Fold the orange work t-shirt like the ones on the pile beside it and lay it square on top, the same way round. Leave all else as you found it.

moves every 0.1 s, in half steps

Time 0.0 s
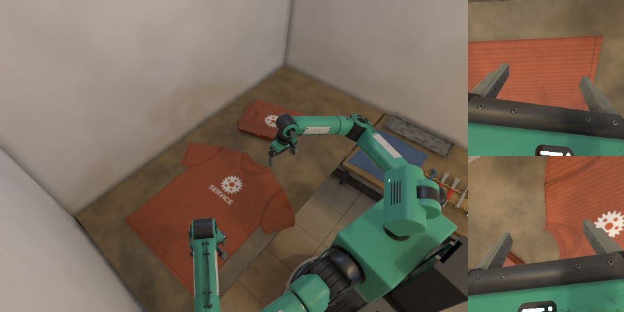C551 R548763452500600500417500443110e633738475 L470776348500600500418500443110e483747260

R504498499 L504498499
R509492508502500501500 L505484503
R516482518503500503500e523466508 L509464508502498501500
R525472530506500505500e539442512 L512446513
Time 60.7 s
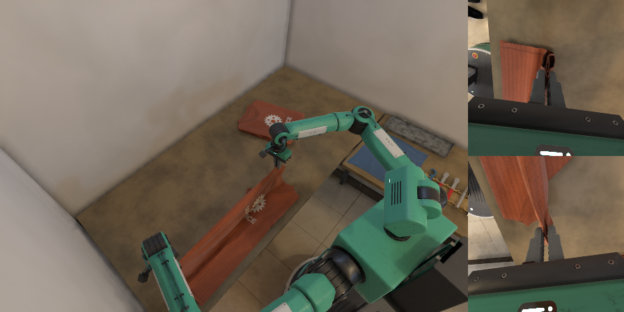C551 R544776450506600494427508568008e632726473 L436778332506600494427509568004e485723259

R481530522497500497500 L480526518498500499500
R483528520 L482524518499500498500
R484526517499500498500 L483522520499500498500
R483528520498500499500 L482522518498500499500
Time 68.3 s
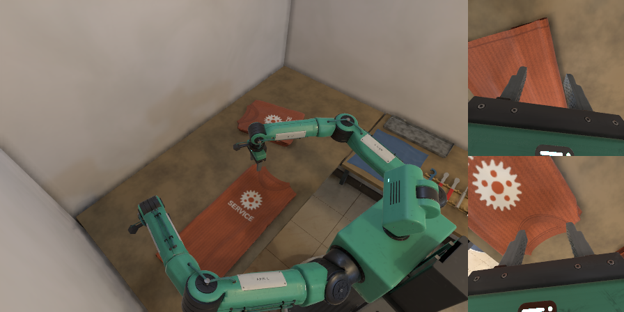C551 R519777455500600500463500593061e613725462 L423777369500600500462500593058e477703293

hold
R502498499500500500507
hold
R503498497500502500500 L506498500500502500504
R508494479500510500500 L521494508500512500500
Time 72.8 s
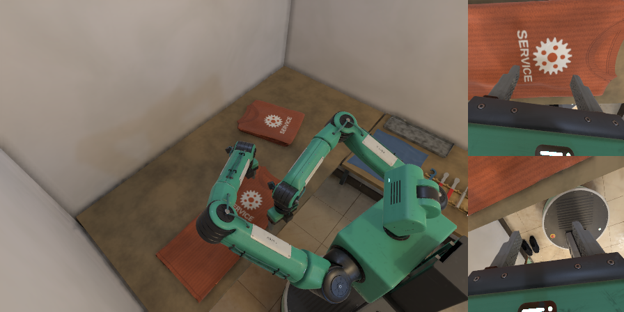C551 R539772377500600500582500557079e601706445 L506771426500600500582500557079e485690339

hold
hold
hold
R502498499 B503500503
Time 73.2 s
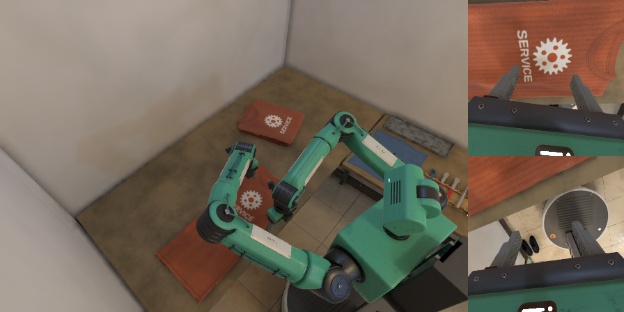C551 R539771377500600500582500557079e601706445 L506771426500600500582500557079e485690339

B512500514
B525501529
B536503541
B543503548
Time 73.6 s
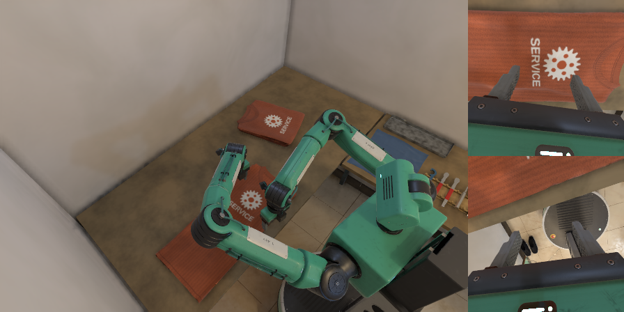C551 R530771378500600500577500563079e586706451 L493771424500600500577500563079e479690336

B544503549
B539503545
B529502533
B516501518
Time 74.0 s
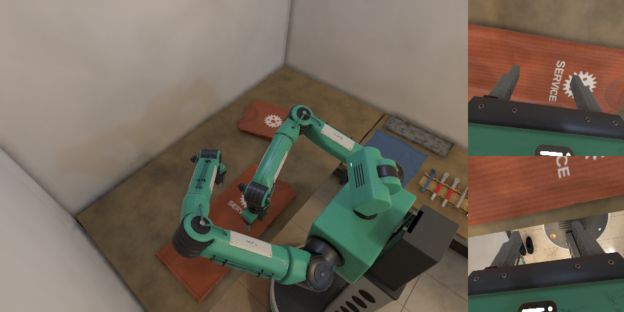C551 R514772377500600500569499573079e561706457 L471772418501600500569500573079e469690328

L508494500
hold
hold
hold
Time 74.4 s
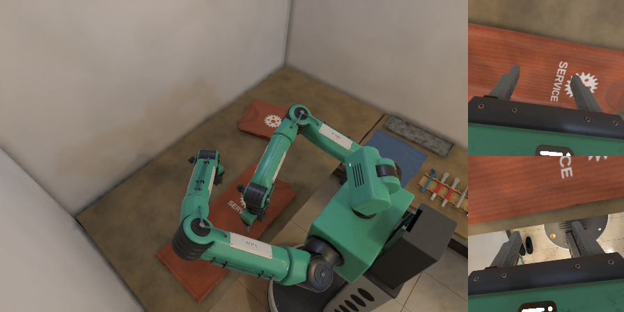C551 R514771377500600501568500573079e559706457 L471771417500600500568500573079e469690328

R499502502
R499514498 L500514500
R499530496 L499528498
R497542497 L497542497
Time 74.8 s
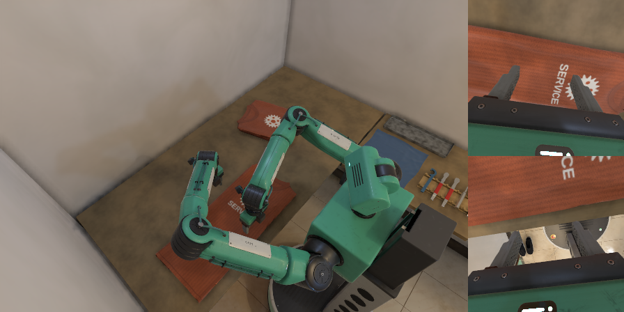C551 R513775377500600500568500573079e558708456 L470775417500600500568500573079e468691329

R495550497 L495550497
R495556497 L495556497
R496560499 L498560499
R498560499 L499560498
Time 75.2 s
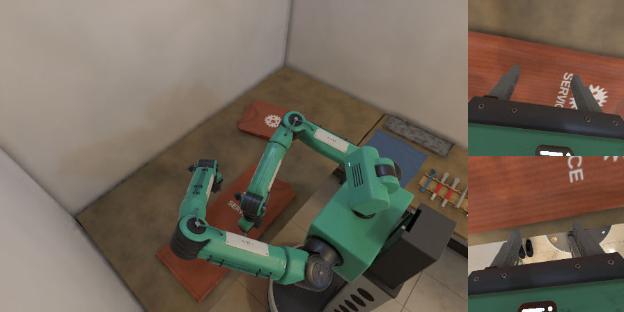C551 R511787376500600500568499573079e555714455 L468787417500600499568500573079e466696331

R499560498 L499562498
R501558498 L500558500
R502554499 L502552499
R502546501 L502546499
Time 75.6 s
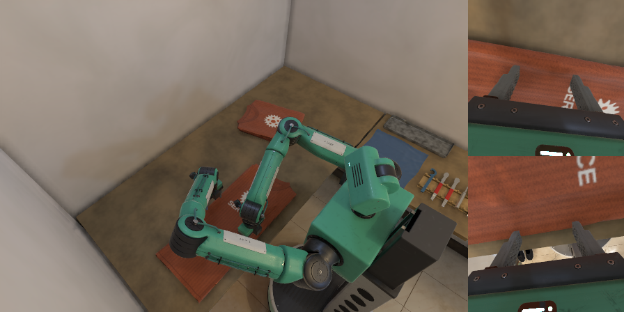C551 R511800376500600500568500573079e553721454 L468800417500600499568500573079e464702334

R502536501 L504536499
R504518499 L504520499
R504504501
hold
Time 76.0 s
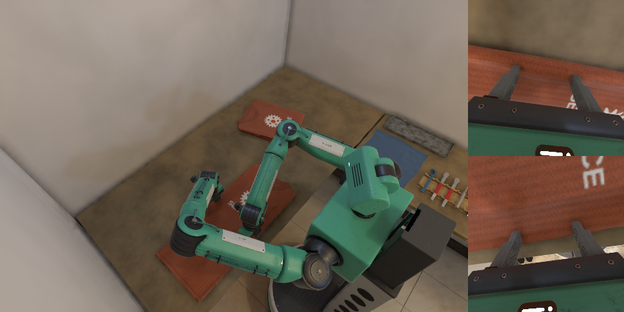C551 R511805376500600500568500573079e553724454 L468805416500600500568500573079e463705336

hold
R502502499 L502502499
R502506499 L502506499
R502510499 L502508501e495516504
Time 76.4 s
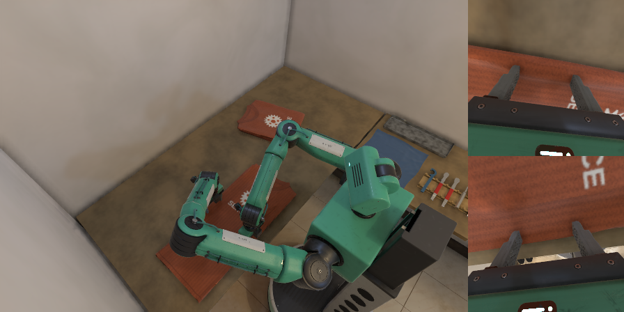C551 R511806376500600500568500573079e552724454 L468806416500600500568500573079e463705336

R502512499 L502510501
R504512499 L502510499
R504510499 L502510499
R504510499 L503508497
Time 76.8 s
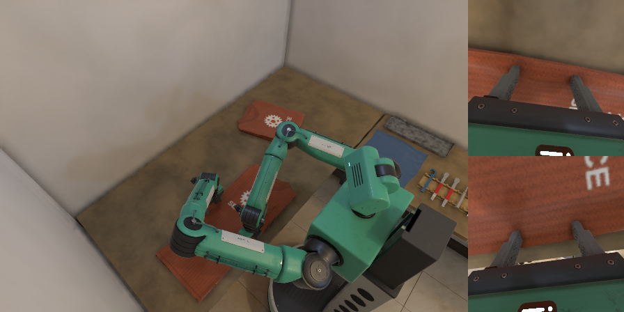C551 R511809376500600500568500573079e552725454 L468809416500600500568500573079e462707336

R502508501 L503508497
R502504501
hold
hold
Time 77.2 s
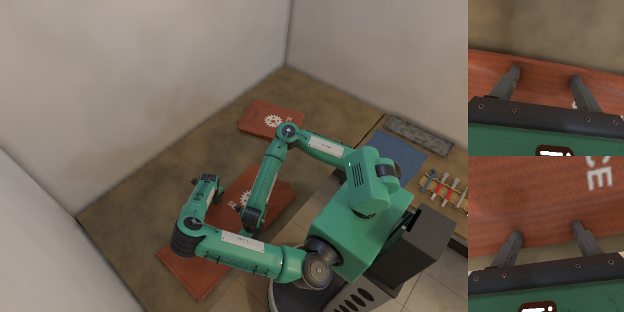C551 R511810376500600500568500573079e552726454 L468810416500600500568500573079e462707336

R502498499500500500490 L502500499502500499490
R502500499500500500490 L502500499502500499490
hold
R502498501
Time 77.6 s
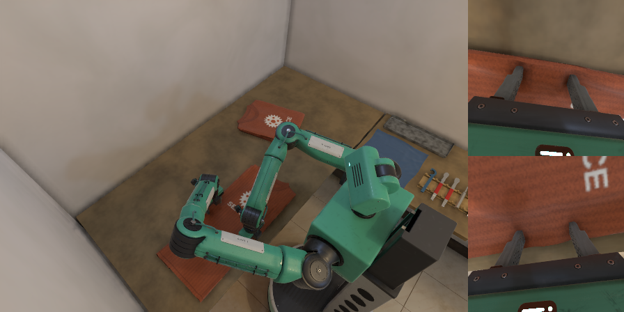C551 R511810376500600500568500573069e552726454 L468810416501600500568499573069e462708336

R502498501500500500493 L502498499498500501493
hold
hold
hold
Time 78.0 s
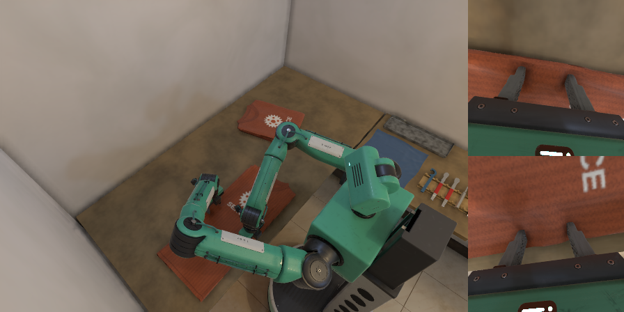C551 R511810376500600500568500573063e552726454 L468810416500600500568500573062e462708336

R502500499500500500490 L502498499501500502491
R502500499500500500490
R502498499501500502503
hold
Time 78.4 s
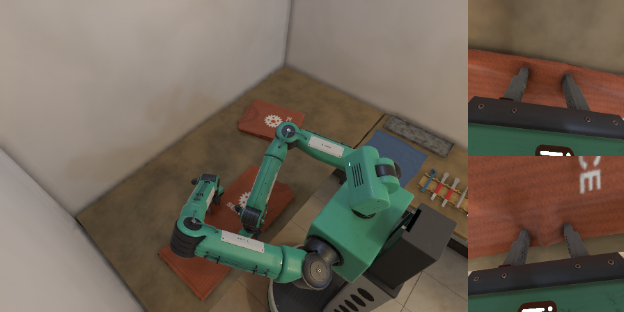C551 R511810376500600500568500573056e552726454 L468810416500600500568500573053e462707336

R502500501500500500500
R502500501500500500490 L502498501500500500493
R502500499500500500490
hold
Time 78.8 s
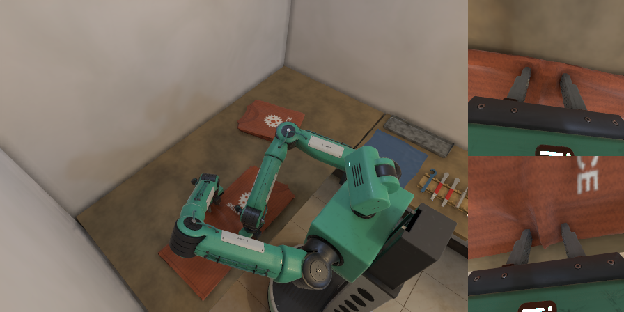C551 R511810376500600500568500573046e552726454 L468810416500600500568500573046e462707336

hold
R504498501500500500492 L502500499500500500490
L502500499500500500490
L502498499500500500503
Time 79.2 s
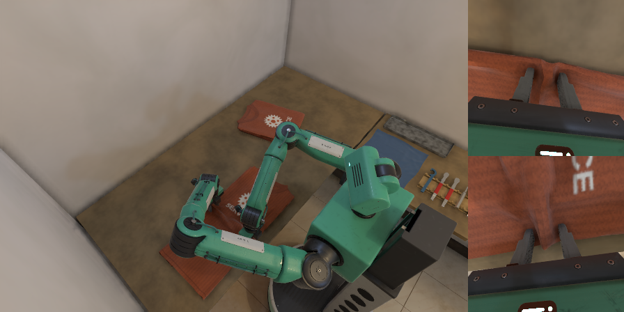C551 R511810376500600501568500573038e552726454 L468810416500600500568500573039e462708336

R502500499
R502500499500500500492 L502498499500500500490
L502498499500500500490
hold
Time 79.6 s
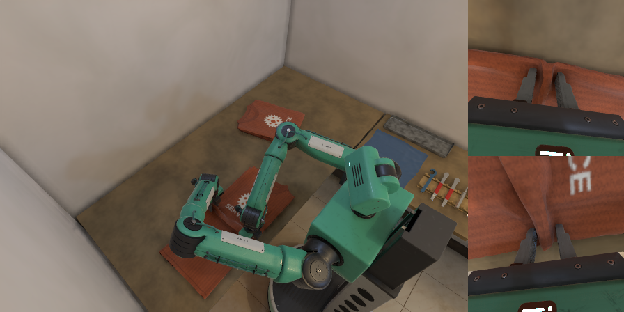C551 R511810376500600500568500573030e552726454 L468810416500600500568500573030e462708336

hold
R502500499500500500492 L504500501500500500492
hold
L502498499
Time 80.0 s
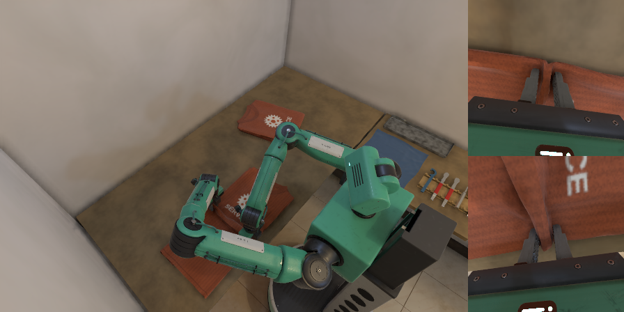C551 R511810376500600500568500573023e552726454 L468810416500600500568500573022e462708336

L502498499
hold
R502498501500500500492 L502500499500500500492
hold
hold
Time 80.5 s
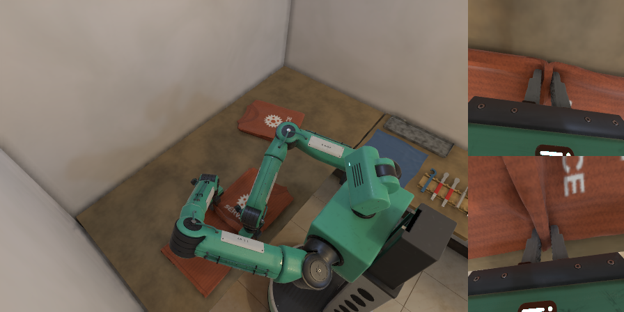C551 R511810376500600501568499573015e552726454 L468810416501600500568500573015e462708336

R502500499500500500492 L502498501501500502492
R502500499500500500492 L502498501501500502492
hold
hold
R502500499501500502495
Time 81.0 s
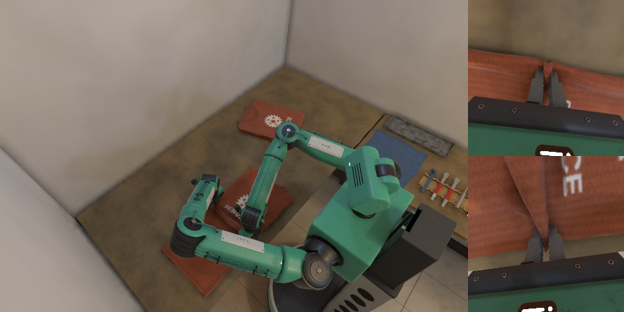C551 R511810376500600501568499573010e552726454 L468810416500600500568500573008e462707336

hold
hold
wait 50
R504498501 L502494501
R504494501 L503490503500500500509
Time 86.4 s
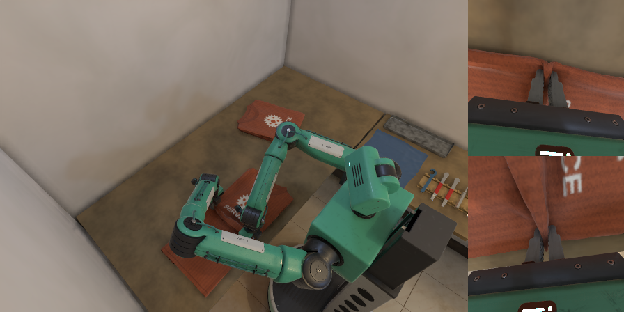C551 R511810376500600501568500573008e552726454 L468810416500600500568500573008e462707336

R504492501 L503490503
R502494501 L502492501500500500514
R502496499 L502490499
L502486499
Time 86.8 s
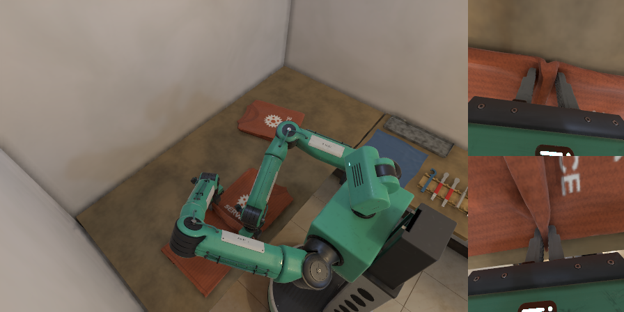C551 R511809376500600501568500573008e552725454 L468808416500600500568500573031e462707336

L502478499
L502470499
L502464499
L502460499498500501507
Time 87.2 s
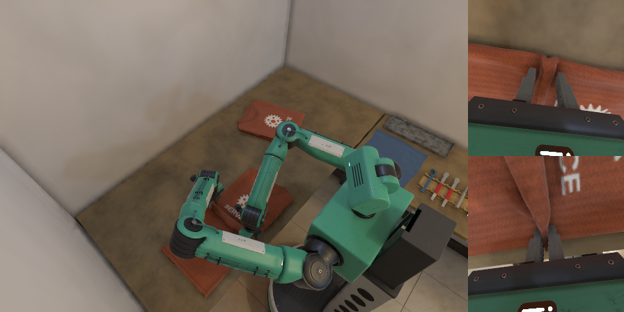C551 R511809376500600501568500573008e552725454 L468802416500600500568500573031e463704334

L502456499
L501456496500500500516
L499458488
R502498499 L497458482500500500508
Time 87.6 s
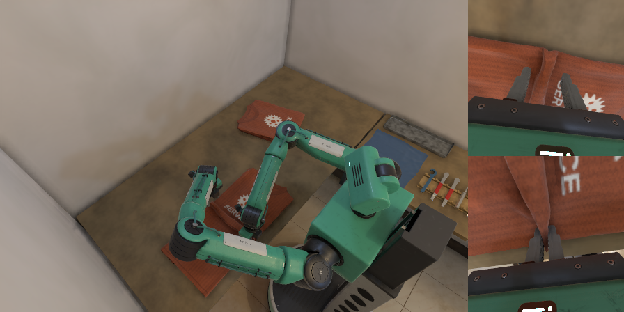C551 R511809376500600501568500573008e552725454 L467793415500600500568500573047e464700330

L495462476
L494466473500500500505
L494472473
L495478476
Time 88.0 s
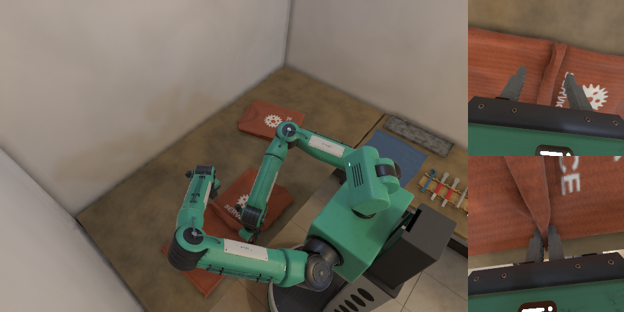C551 R511808376500600501568500573008e552725454 L465786410500600500568500573060e465697323

L498486486
hold
hold
hold
hold
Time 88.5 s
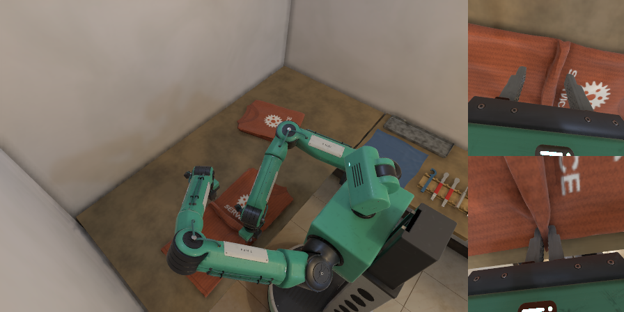C551 R511808376500600501568500573008e552725454 L465785408500600500568500573060e465697321

hold
R500500500500502500500 B500498502
R498500501 B500496505
R496498501500504500500 B500493509
R494498502500506500500 B500490511
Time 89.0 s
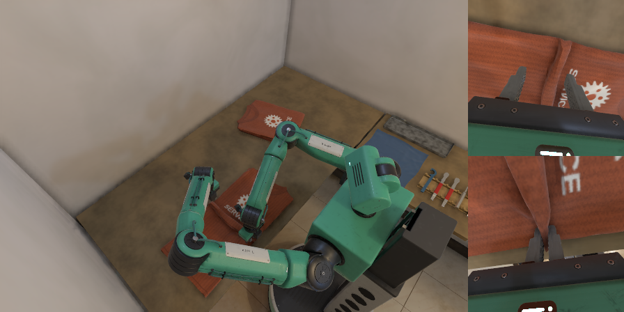C551 R511809376500600501568499573008e552725454 L465785407500600500567500574060e466697320

R490498501500506500500 B501487513
R490498501500506500500 B501486515
R490500501498506501500 B501486516
R488500501500506500500 B501486516
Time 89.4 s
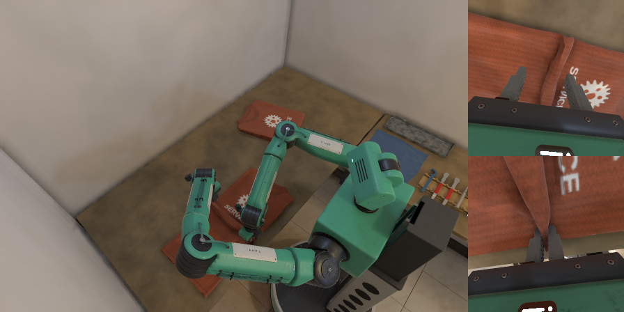C551 R511809376500600500568500573008e551726455 L467785405500600500564500577060e472697318

R488498501500506500500 B500487515
R492498502500504500500 B500489513
R494498502500504500500 B500491510
R496500499 B501494507
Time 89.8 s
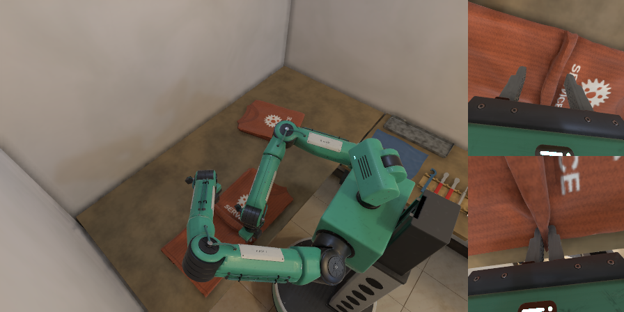C551 R511808376500600500568499573008e550726456 L468785403500600500560500580060e477697316

B500497503
hold
hold
hold
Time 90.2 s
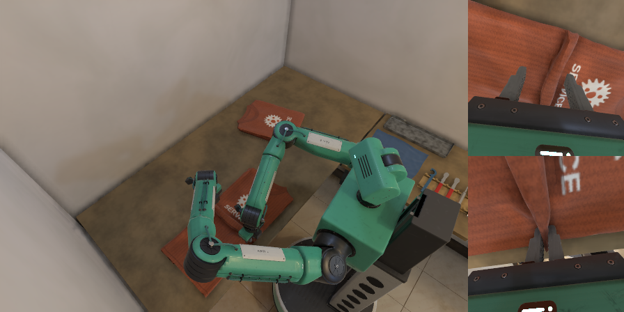C551 R511808376500600500568499573008e550726456 L468785403500600500560500580060e477697316

hold
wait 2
L501498498
L498496494
L492490486499498502500
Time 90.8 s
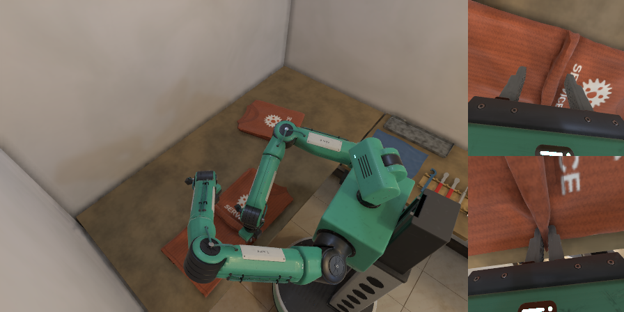C551 R511809376500600500568499573008e550726456 L468784402500600500560500580060e477697316

L483486478497496505500
L478482467498496507500e509488481
L471478456496496507500e511484472
L466474447494494508500e513484465
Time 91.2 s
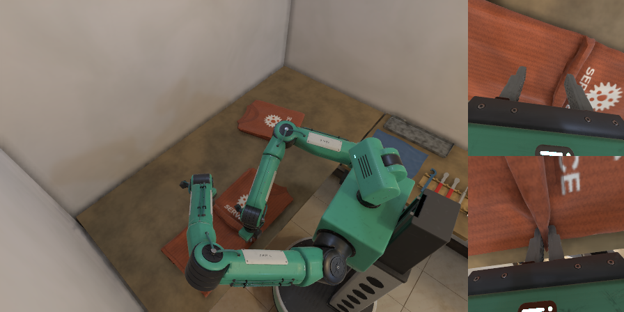C551 R511808376500600500568499573008e550726456 L462781394495600497557505582060e479694310

L463472438494492508500e515484458
L460468428495492510500e519484451
L460466420495492510500e522486446
L462466413494490508500e525488443
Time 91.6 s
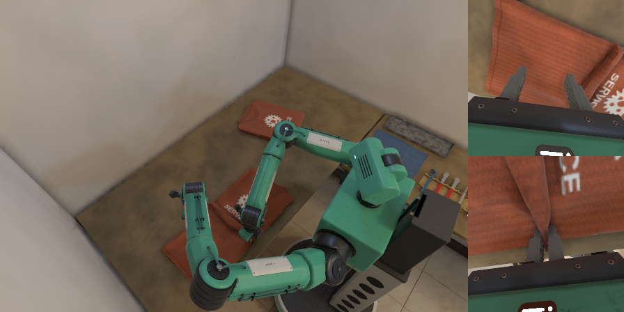C551 R511809376500600500568499573008e550726456 L453774378489599493551511585060e484691298

L464466406492488509500e528490438
L468468399492488507500e530494433
L474472395493488504500e532500430
L479476394495488504500e533506428
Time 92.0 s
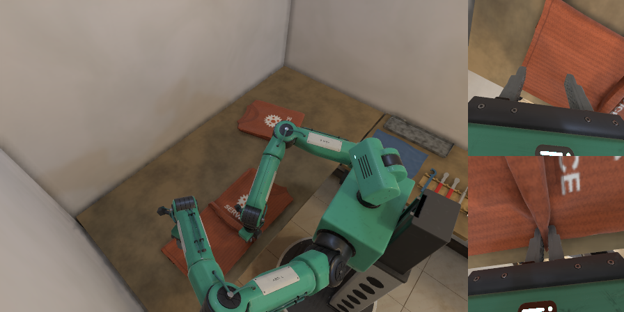C551 R511808376500600500568499573008e550726456 L446768355486598488543517589060e491690283

L488482395495488504500e535514427
L495488397494488502500e534522430
L500496400495490497500e532530432
L506504407497492497500e531536435
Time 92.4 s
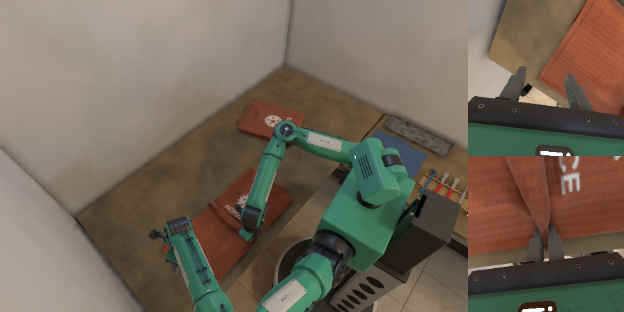C551 R511809376500600500568499573008e550726456 L445767333488598484536519591060e499695266

L513514417498494494500e528544438
L520520427500496492500e525550445
L524528439500498492500e521556452
L526532453500500492500e515562458
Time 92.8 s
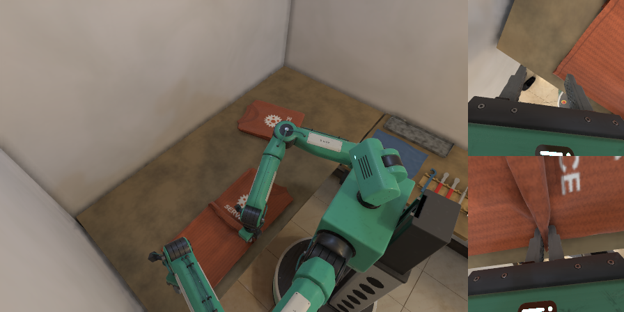C551 R511808376500600500568499573008e550726456 L449773319493599485535516592060e506706253

L526534467501504489500e509564466
L525536480504506491500e505568474
L523534493504508491500e497574482
L523530506504510493500e494574487
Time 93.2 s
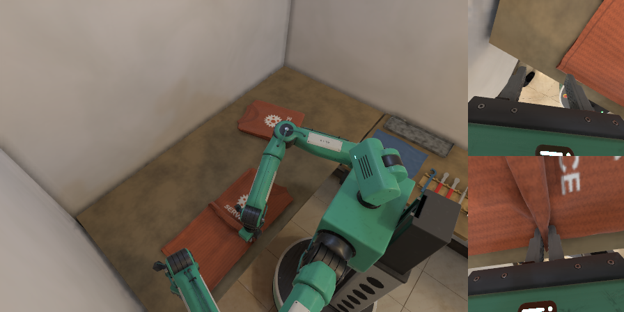C551 R511808376500600500568499573008e550726456 L453780316500599488541511591060e507721246

L520528519507512494500e487578498
L517524528507512494500e481578506
L513518536507514496500e475570514
L510514543508516498500e476566517
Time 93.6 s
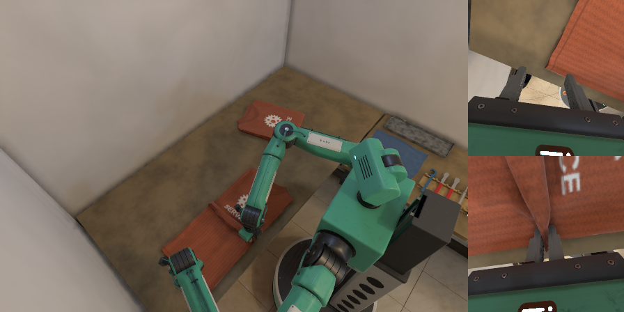C551 R511809376500600500568499573008e550726456 L456786322502600494550504587060e504735247

L509508545506516498500e473560522
L507504546506514498500e470550527
L505500546506514500500
L507496544505514503500
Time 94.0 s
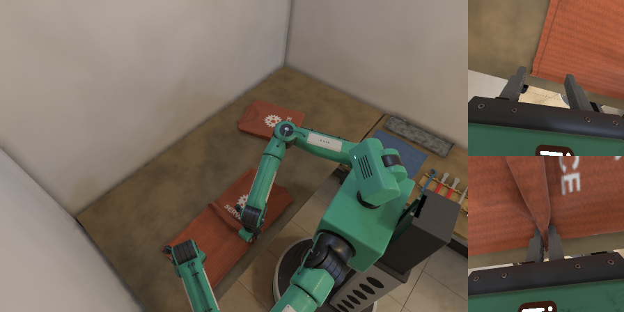C551 R511809376500600500568499573008e550726456 L457787332503600498559500580060e499746252

L506494542503514503500e477532528
L507494538502512501500e477520528
L506492534502510501500
L506492527502508501500
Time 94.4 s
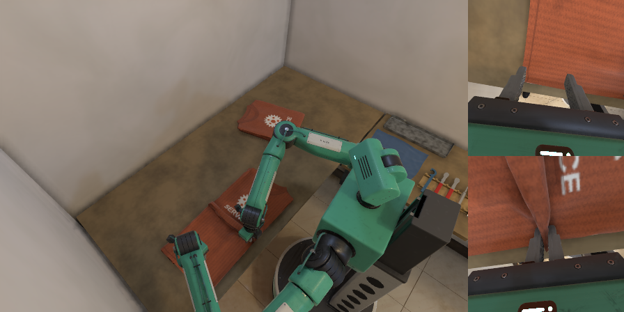C551 R511809376500600500568499573008e550727456 L457786340501600499566500575060e494751257

L505494524502508501500
L503494518501506502500
L503494510e494502508
L503496503
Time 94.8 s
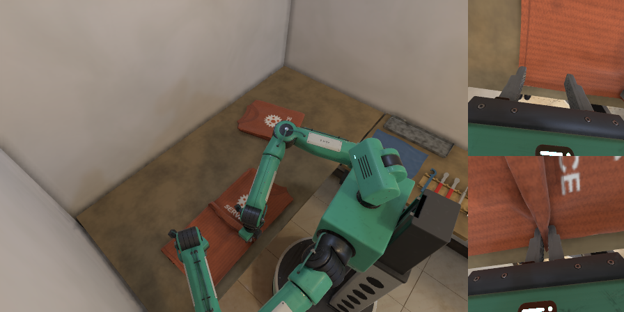C551 R511808376500600500568499573008e550726456 L458785343500600500569500573060e492754260

hold
hold
hold
L506498521
L512498542
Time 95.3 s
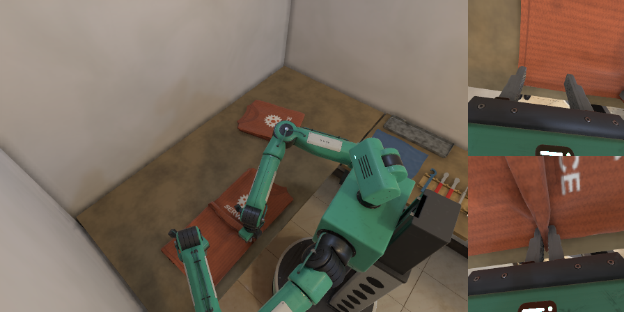C551 R511808376500600501568499573008e550726456 L458785345500600500568500573060e491754262

L514498556e470520546
L514498561e468504547
L513496565e467496549
L514498569500500500505e466498556
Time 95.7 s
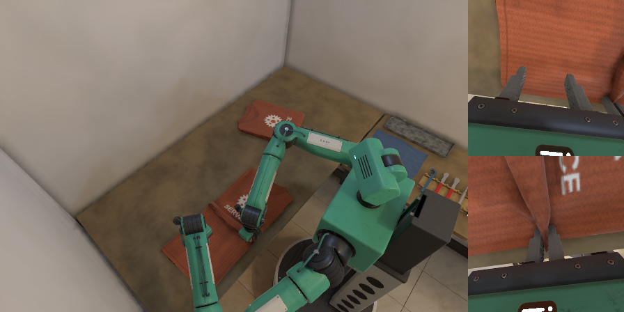C551 R511809376500600500568499573008e550726456 L460785358500600500569500573060e484756272

L513498573e466500562
L514500577501500502497e467496566
L515500579e469488565
L514502577e472490569
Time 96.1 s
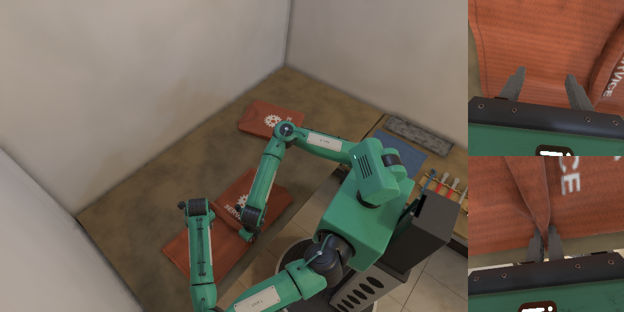C551 R511808376500600500568499573008e550726456 L463786374500600499568501573062e476755286

L514502577502500499500e476496567
L514504575e478492569
L513504573e482494566
L513504571500500500504e485500569
